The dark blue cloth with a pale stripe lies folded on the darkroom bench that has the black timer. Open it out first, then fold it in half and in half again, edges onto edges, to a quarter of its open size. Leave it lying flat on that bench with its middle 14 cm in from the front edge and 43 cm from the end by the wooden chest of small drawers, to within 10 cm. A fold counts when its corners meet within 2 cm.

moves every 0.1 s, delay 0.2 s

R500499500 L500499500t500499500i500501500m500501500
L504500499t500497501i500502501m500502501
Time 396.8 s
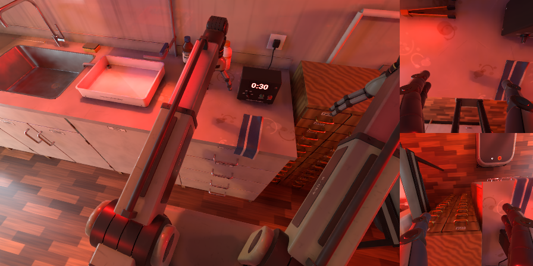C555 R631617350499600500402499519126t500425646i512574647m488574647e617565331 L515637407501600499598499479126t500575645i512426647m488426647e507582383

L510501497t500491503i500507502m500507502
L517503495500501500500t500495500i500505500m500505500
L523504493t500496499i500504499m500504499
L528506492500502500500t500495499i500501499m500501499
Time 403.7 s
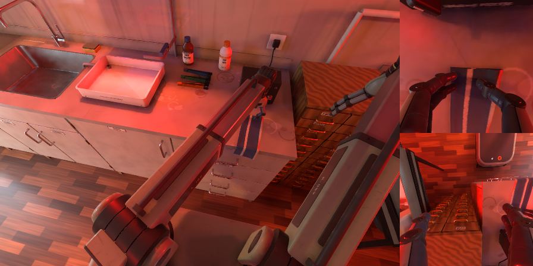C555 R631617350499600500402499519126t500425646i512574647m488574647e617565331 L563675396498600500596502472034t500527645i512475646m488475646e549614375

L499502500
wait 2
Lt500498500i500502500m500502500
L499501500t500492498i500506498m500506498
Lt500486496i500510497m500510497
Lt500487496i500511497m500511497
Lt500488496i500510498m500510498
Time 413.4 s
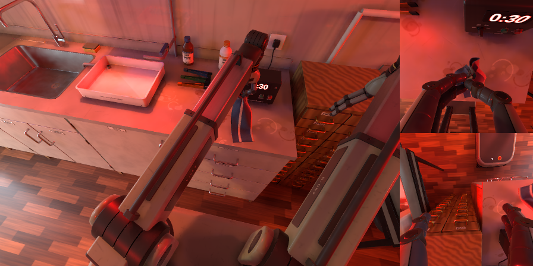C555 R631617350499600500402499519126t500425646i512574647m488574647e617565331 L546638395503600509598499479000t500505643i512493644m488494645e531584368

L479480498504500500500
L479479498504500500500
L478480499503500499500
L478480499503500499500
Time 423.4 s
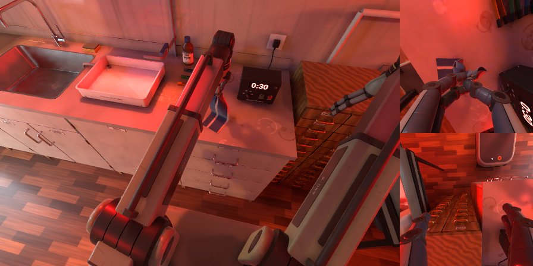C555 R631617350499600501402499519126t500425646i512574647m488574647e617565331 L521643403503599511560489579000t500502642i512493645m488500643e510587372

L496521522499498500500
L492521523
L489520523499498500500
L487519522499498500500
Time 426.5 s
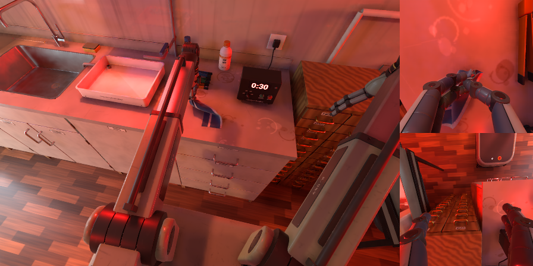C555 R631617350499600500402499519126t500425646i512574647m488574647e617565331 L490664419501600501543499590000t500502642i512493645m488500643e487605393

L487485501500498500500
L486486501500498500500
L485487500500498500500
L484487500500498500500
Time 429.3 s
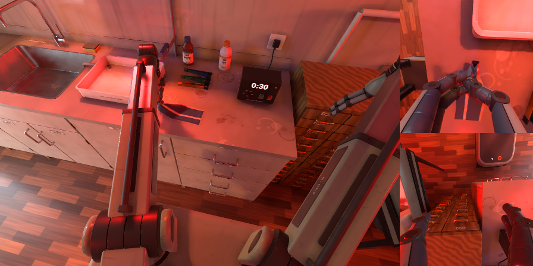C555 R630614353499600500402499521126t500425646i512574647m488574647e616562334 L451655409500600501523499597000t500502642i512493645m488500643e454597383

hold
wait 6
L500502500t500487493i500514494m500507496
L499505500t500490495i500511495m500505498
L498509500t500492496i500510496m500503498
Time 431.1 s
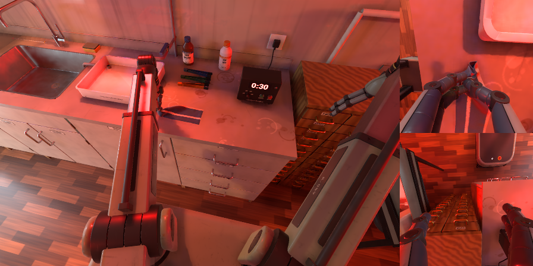C555 R630614353499600500402499521126t500425646i512574647m488574647e616562334 L448665408501600500522499598000t500503643i512493646m488498644e451605382

L498509499i500506497
Lt500499499i500504498m500499500
L499501499t500505501i500500499m500495501
Lt500508502i500496500m500492502
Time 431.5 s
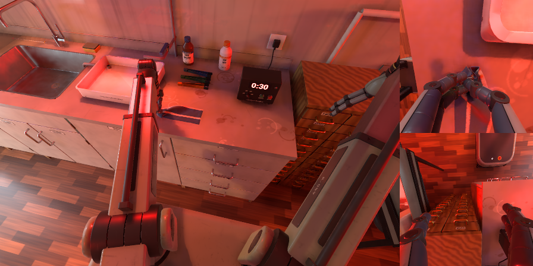C555 R630614353499600500402499521126t500425646i512574647m488574647e616562334 L448669408501600500522499598000t500503643i512493646m488498644e451609382

Lt500508502
Lt500506502
Lt500505501i500496501m500495501
Li500497500
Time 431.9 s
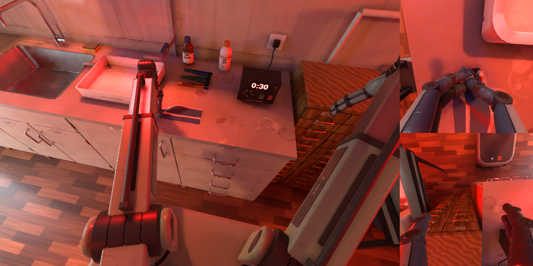C555 R630614353499600500402499521126t500425646i512574647m488574647e616562334 L447670407501600501522499598001t500509645i512491646m488492646e451609382

hold
hold
Lt500503500i500497500m500496500
hold
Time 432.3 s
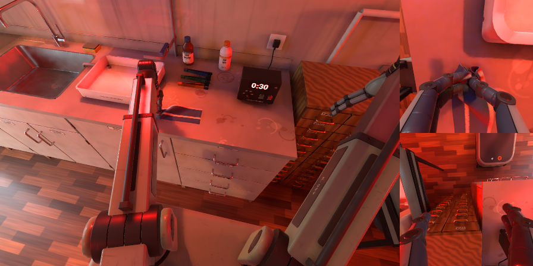C555 R630614353499600500402499521126t500425646i512574647m488574647e616562334 L447670407501600501522499598009t500514646i512487646m488488647e451609382

hold
hold
Li500499500
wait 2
L500497500t500502500i500499500m500499500
L500495500t500503500i500497500m500497500
L500492501
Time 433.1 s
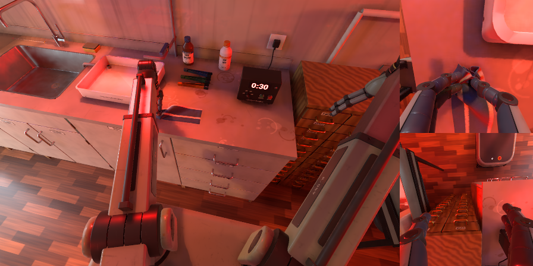C555 R630614353499600500402499521126t500425646i512574647m488574647e616562334 L447670407501600501522499598015t500517646i512484646m488484646e451609382

L500491501t500504500i500496500m500496500
L500489500
L500488500t500504500i500496500m500496500
L500487500
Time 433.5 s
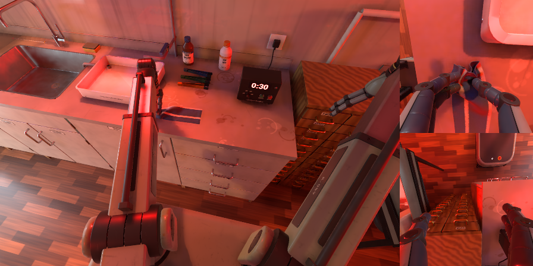C555 R630614353499600500402499521126t500425646i512574647m488574647e616562334 L447668408501600501522499598021t500520646i512481646m488482646e451607382

L500487500t500503500i500496500m500496500
L500487500
L500488500t500503500i500497500m500497500
L500490500
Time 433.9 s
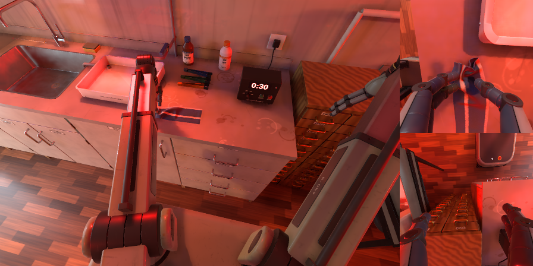C555 R630614353499600500402499521126t500425646i512574647m488574647e616562334 L447663408501600501522499598029t500524646i512477647m488478646e451604382

L499492500i500499500
L499494500
hold
hold
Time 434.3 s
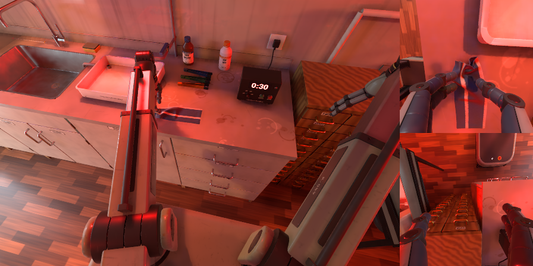C555 R630614353499600500402499521126t500425646i512574647m488574647e616562334 L447660408501600501522499598034t500526646i512475647m488475647e451601382

hold
R492501502500498500500
R484502504500495500500t500504502i500497501m500497501
R477503506500493500500t500503500i500497500m500497500
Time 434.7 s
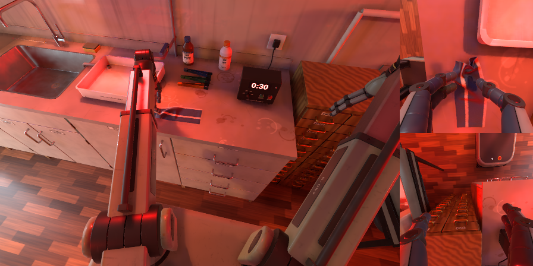C555 R629614353499600500402499521126t500425646i512574647m488574647e616562334 L447659408501600501522499598034t500527646i512475647m488475647e450600382

R474504507500491500500t500506502i500495502m500495502
R471504508500491500500t500502499i500497499m500497499
R469505510500490500500t500503501i500497501m500497501
R467506511500490500500t500511503i500491502m500491502
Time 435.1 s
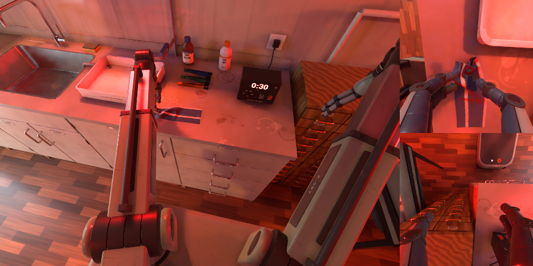C555 R622615355500600500401500512123t500430647i512570648m488570648e610563335 L447659408501600501522499598034t500527646i512475647m488475647e451600382

R466508511500489500500t500502499i500497499m500497499
R464509511500488500500i500499499m500499499
R463510512500487501500t500498497i500501498m500501498
R460510513500487501500t500501499i500498499m500498499
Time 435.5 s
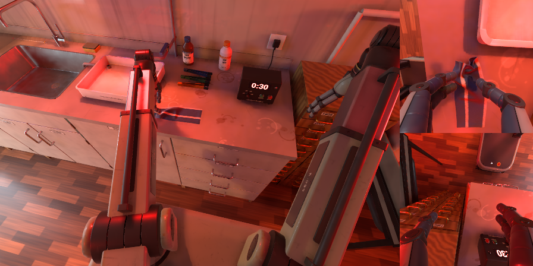C555 R610618358500600500400500499110t500436648i512563648m488563648e600565338 L447659408501600501522499598034t500527646i512475647m488475647e451600382

R458511515500487501500t500504499
R456511515500486500500t500505500i500496500m500496500
R455511516500485500500i500496500m500496500
R455511516500485500500t500503500i500496500m500496500
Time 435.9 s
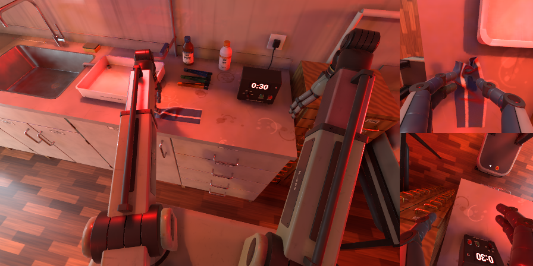C555 R595622363499600500402499483108t500437646i512562647m488562647e588569341 L447659408501600501522499598034t500527646i512475647m488475647e451600382

R455512515500485501500t500508500i500491500m500491500
R454513514501485501500t500509500i500496500m500496500
R453514514501484501500t500509500i500491500m500491500
R452515516500484500500t500507500i500496500m500496500
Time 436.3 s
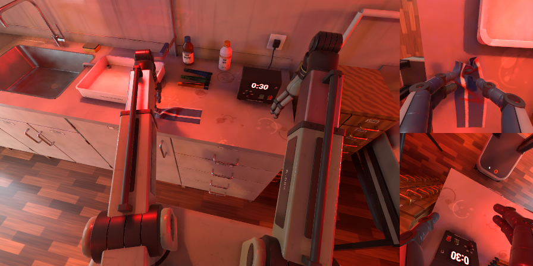C555 R579626369500600500406500465095t500443646i512555647m488555647e575572345 L447659408501600501522499598034t500527646i512475647m488475647e451600382

R451514517500483500500t500506500i500490500m500490500
R451514517500482500500t500506500i500496500m500496500
R451514517500481501500t500506500i500491500m500491500
R451516517500481501500t500506500i500495500m500495500
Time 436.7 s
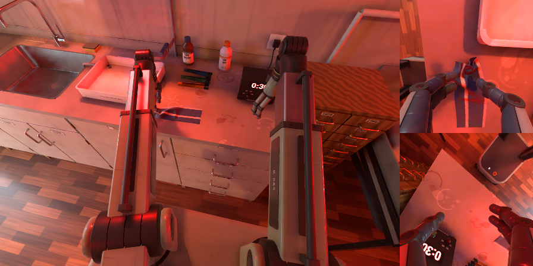C555 R562631374500600500415500447079t500452646i512548647m488548647e561577350 L447659408501600501522499598034t500527646i512475647m488475647e451600382

R451516517501481501500t500506500i500490500m500490500
R452517517501481501500t500506500i500495500m500495500
R453516518500481500500t500509500i500495500m500495500
R455516518500482500500t500505500i500495500m500495500
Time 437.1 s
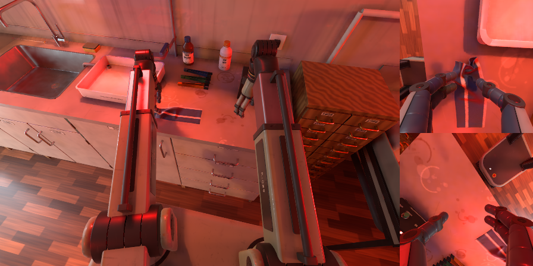C555 R544637380500600500430499428064t500459646i512540647m488540647e547581355 L447659408501600501522499598034t500527646i512475647m488475647e451600382

R456516517500482500500t500505500i500495500m500495500
R458517515501483501500t500505500i500495500m500495500
R459517514500483501500t500505500i500495500m500495500
R461517513500483501500t500506500i500495500m500495500
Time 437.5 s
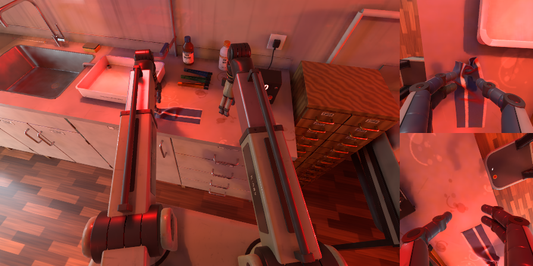C555 R528644386500600499448499414051t500466646i512534647m488534647e533586362 L447659408501600501522499598034t500527646i512475647m488475647e451600382

R462517513500484500500t500506500i500494500m500494500
R465516511501485500500t500506500i500494500m500494500
R467516510501487500500t500506500i500494500m500494500
R471516509500489501500i500494500m500494500
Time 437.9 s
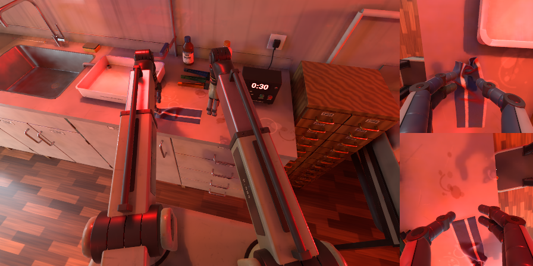C555 R514650391500600499467499406039t500473646i512528647m488528647e522591367 L447659408501600501522499598034t500527646i512475647m488475647e451600382

R474517508500491501500t500504499i500497499m500497499
R476518507500493501500t500511497i500492498m500492498
R477518505500494500500t500503499i500498499m500498499
R480517505500495500500t500506498i500495499m500495499 L501499499
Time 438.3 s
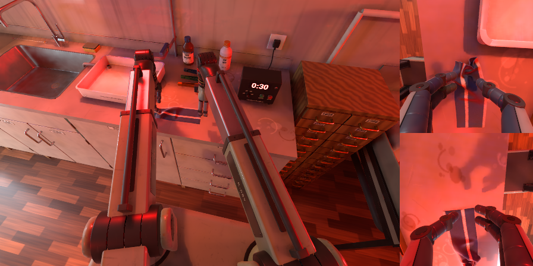C555 R504656394500600499480499402027t500478645i512522646m488522646e512596370 L447659408501600501522499598034t500527646i512475647m488475647e451600382

R483516504500496500500t500499501i500501501m500501501
R490510502t500504499i500497499m500497499
Rt500498501i500500501m500500501
Rt500497502
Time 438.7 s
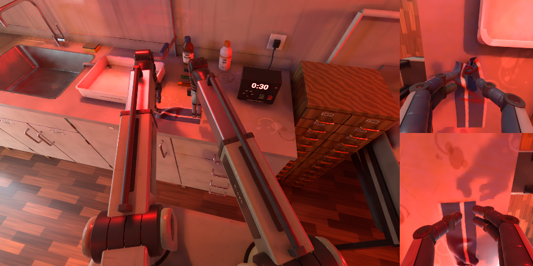C555 R497662396500600499486499401018t500484644i512519646m488519646e506602373 L448659407501600501522499598034t500527646i512475647m488475647e451600382

Rt500496502
R500499500t500497501
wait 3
R501498500
hold
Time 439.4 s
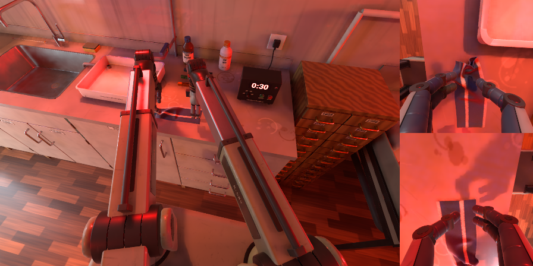C555 R496663396500600499486499401021t500480646i512519647m488519647e504603373 L448659407501600501522499598034t500527646i512475647m488475647e451600382

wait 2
R500502500501499500500
R500505500
R499508500
R499509500501500500500
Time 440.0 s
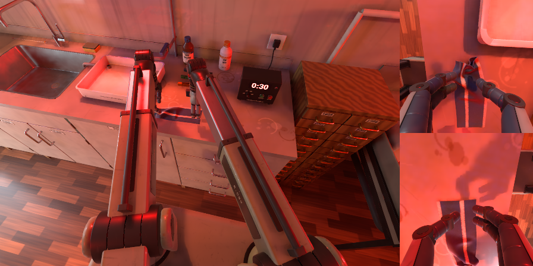C555 R496663396500600499486499401021t500480646i512519647m488519647e505603373 L448659407501600501522499598034t500527646i512475647m488475647e451600382

R499510501
R499511501
R499511501501500500500
R499511500
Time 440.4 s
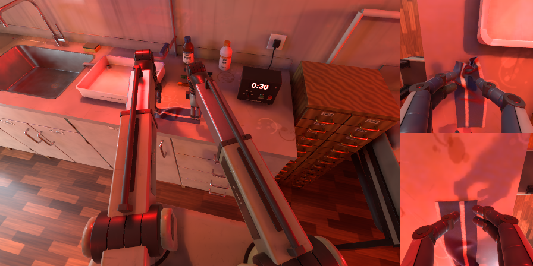C555 R495666396500600500487500401021t500480646i512519647m488519647e504605372 L448659407501600501522499598034t500527646i512475647m488475647e451600382

R500509500501500500500
R500507500
hold
hold
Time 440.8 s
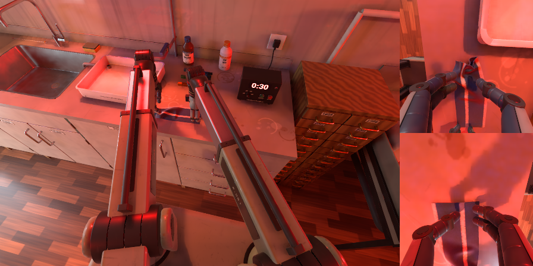C555 R495671396500600501487501401021t500480646i512519647m488519647e504609372 L448659407501600501522499598034t500527646i512475647m488475647e451600382

hold
hold
R501500500
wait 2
R500500500
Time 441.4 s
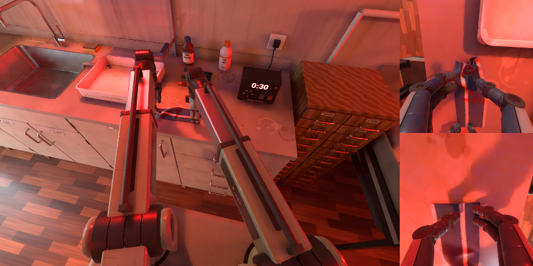C555 R495672397500600502487502401021t500480646i512519647m488519647e504610372 L448659407501600501522499598034t500527646i512475647m488475647e451600382

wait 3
R501500499
hold
R501500500
R500500500
R500500500
hold
R501500500t500501500
Rt500505498i500497499m500497499
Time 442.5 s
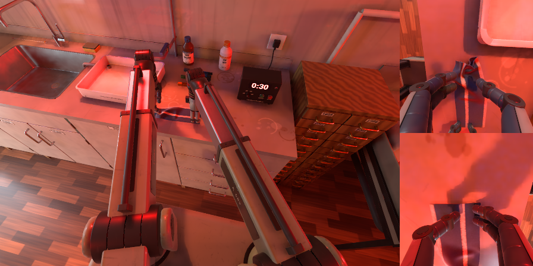C555 R495673397500600502487502401021t500480646i512519647m488519647e504611372 L448659407501600501522499598034t500527646i512475647m488475647e451600382

R501500500t500504500i500496500m500496500
Rt500503499i500498499m500498499
Rt500501501i500498501m500498501
Rt500502500i500498500m500498500
R500500499t500500501
Ri500499500m500499500
Rt500499500
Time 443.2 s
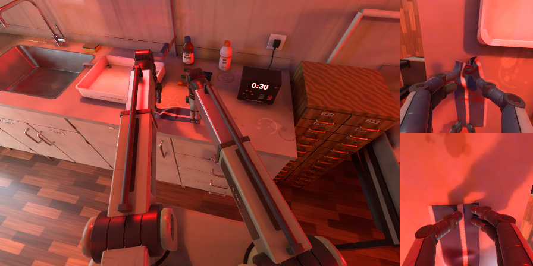C555 R495673397500600502487502401013t500485645i512515646m488515646e504611372 L448659407501600501522499598034t500527646i512475647m488475647e451600382

Rt500504498i500498499m500498499
Rt500507497i500495498m500495498
Rt500509497i500494498m500494498
hold
Rm500497499
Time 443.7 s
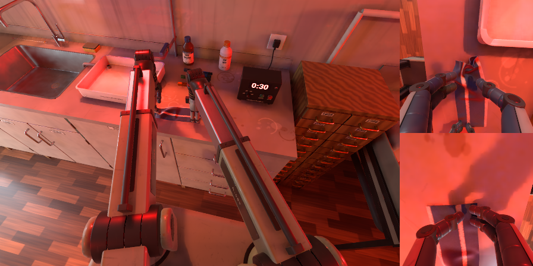C555 R495673397500600502487502401006t500489644i512512645m488512645e504611372 L448659408501600501522499598034t500527646i512475647m488475647e451600382

Rt500496502i500503501m500503501
Rt500498501i500501501m500501501
Rt500502500i500498500m500498500
hold
Rt500504499i500497499
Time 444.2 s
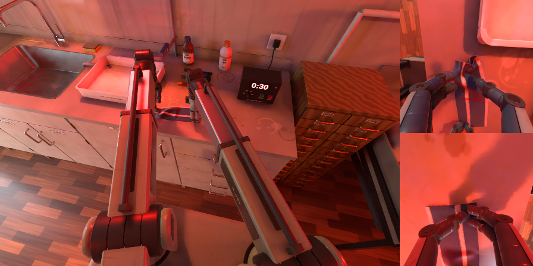C555 R495673397500600502487502401002t500491644i512510645m488510645e504611372 L448659407501600501522499598034t500527646i512475647m488475647e451600382

Rt500493503i500504502m500504502
R501498500499500500500t500492503m500505502
R501495501498500500500
R502493502497500501500t500491501i500509501m500508501
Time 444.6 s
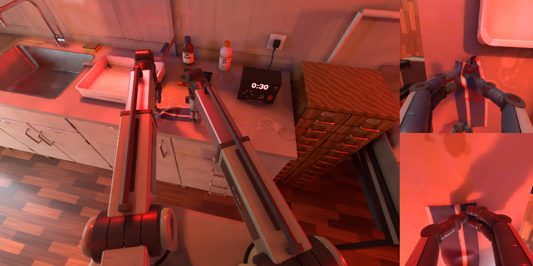C555 R495673397500600502487502401000t500494643i512508645m488508645e504611372 L448659407501600501522499598034t500527646i512475647m488475647e451600382

R502493504496499501500t500493500
R502496505496499501500i500506500
R501499504
R501501503t500499500
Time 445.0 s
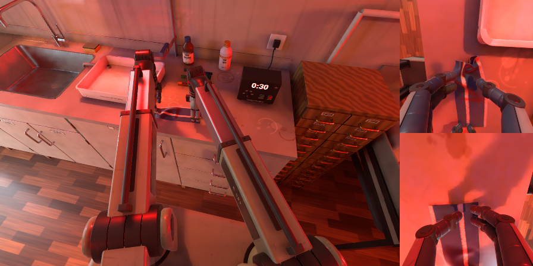C555 R495671397499600498487498401016t500483646i512516647m488516647e504610375 L448659407501600501522499598034t500527646i512475647m488475647e451600382

R501502501
R501502500
hold
hold
